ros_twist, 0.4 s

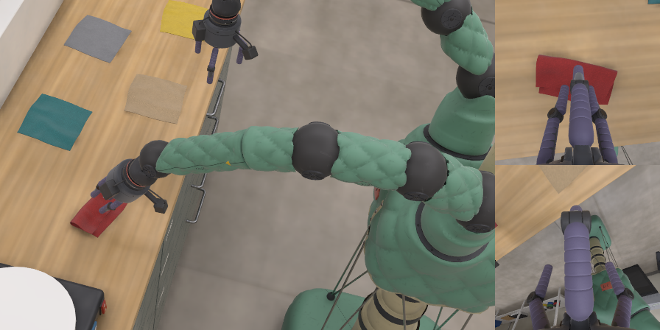R 628 -124 213, 0 0 -100, 0 -100 0, 102. L 788 203 42, 49 -7 -87, 33 -91 26, 33. Camera 461 1204 1494, 2 -64 -77, -97 -21 15

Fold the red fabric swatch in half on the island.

right_twist: {linear: {x: 0.000, y: 0.000, z: 0.000}, angular: {x: 0.00, y: 0.00, z: 0.00}}
right_gripper: {position: 0.102}
left_twist: {linear: {x: -0.022, y: 0.001, z: -0.035}, angular: {x: -0.03, y: 0.04, z: 0.38}}
left_gripper: {position: 0.033}
